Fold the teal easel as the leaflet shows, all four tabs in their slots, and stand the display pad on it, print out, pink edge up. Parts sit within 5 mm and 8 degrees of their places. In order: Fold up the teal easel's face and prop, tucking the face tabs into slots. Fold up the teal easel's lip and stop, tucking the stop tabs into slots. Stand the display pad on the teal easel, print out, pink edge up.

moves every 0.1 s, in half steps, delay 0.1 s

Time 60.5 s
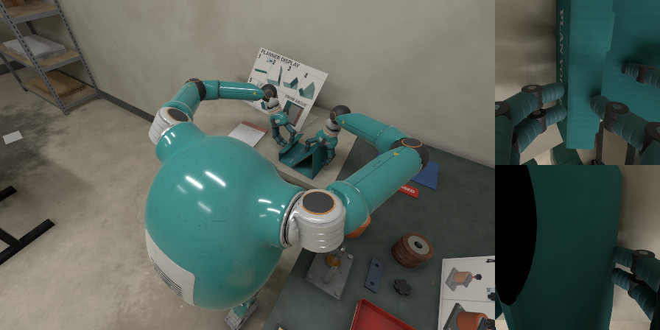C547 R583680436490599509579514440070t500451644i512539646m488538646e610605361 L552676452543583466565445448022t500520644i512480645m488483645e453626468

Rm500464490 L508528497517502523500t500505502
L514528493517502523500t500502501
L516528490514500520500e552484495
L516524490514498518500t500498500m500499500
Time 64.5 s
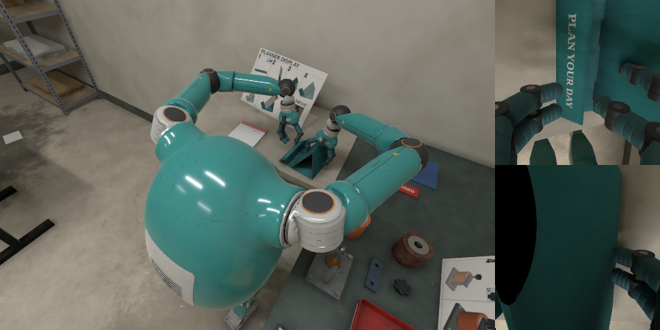C547 R583680436490599509578514440070t500451644i512539646m488538646e610605361 L556671450523596482575471440029t500524646i512478646m488477647e468615467

R497532495t500536493i500470494m500472494 L477480523
R501524490t500528497i500479498m500481498 L450458541500500503500
R499520492t500520501i500488501m500490501 L434454551502498504500
R499516492t500518503i500492503m500494502 L428468545503496508500
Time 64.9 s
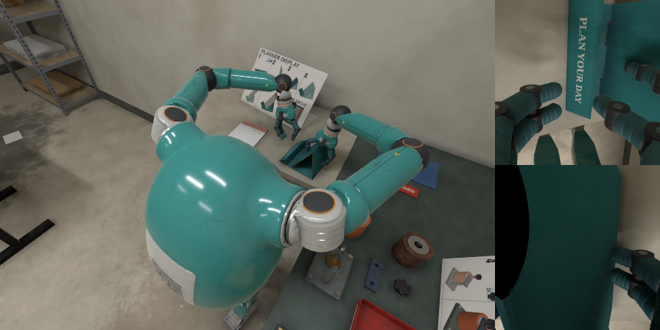C547 R583680436490599509579514440070t500450644i512538646m488538646e610605360 L550666454522596482575471440029t500524646i512477647m488477647e462612468

R499514492t500515504i500496503m500498503 L422482540506494511500
R499510492t500511503i500500502m500502502 L419494538508492512500
R501500493t500508502i500503501m500506501 L416502538508492515500
R501486496t500504502i500506500m500508500 L416504538510492516500
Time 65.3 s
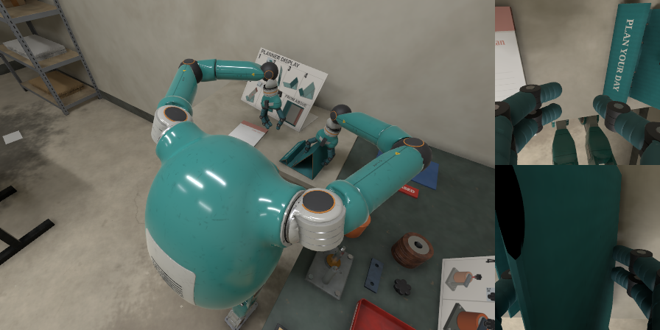C547 R583679435489599509579514440073t500451648i512541650m488541649e611605360 L533661464517598488579479443029t500524646i512477647m488477647e449607469

R501458499t500499501i500508499m500510499 L416502535510492516500
R500430500t500492499i500509498m500511498 L416506535510492516500e447478491
R500412500500500500500t500486497i500512498m500511498 L420524533508492515500
R501402499t500487497i500510498m500508498 L431540530507492514500
